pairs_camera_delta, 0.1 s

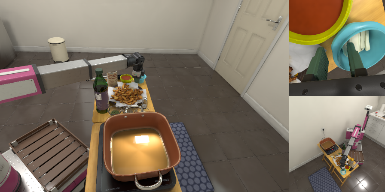R -48 -125 1148, -3 64 76, 27 -73 63, 36. Camera 654, 8 -78 -61

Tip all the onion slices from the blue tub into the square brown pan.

grip=-30
